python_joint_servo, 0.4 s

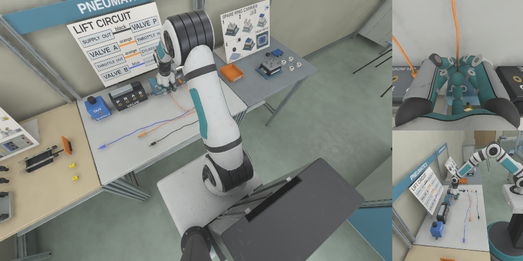R joints 6 40 94 1 38 -42, 671 -62 55, 14 0 -99, 81 58 11, 16, tips 0 -18 146, 18 -6 147, 6 7 145, 12 -17 93, -9 -3 145. Torso joints 664. Base. Camera -1 152 773, 41 -26 -87, -53 -85 0
arm.servo_j([0.107, 0.699, 1.633, 0.019, 0.665, -0.737])
arm.gripper.move(0.016)
arm.move_thumb(0.000, -0.018, 0.146)
arm.move_index(0.018, -0.006, 0.147)
arm.move_middle(0.006, 0.007, 0.145)
arm.move_ring(0.012, -0.017, 0.093)
arm.move_little(-0.009, -0.003, 0.145)
torso.move(0.664)
base.move(0.000, 0.000, 0.000)

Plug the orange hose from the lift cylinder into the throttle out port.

arm.servo_j([0.107, 0.702, 1.626, 0.019, 0.669, -0.737])
arm.gripper.move(0.014)
arm.move_thumb(0.000, -0.019, 0.147)
arm.move_index(0.018, -0.005, 0.147)
arm.move_middle(-0.006, -0.003, 0.135)
arm.move_ring(0.013, -0.017, 0.094)
arm.move_little(0.006, 0.004, 0.136)
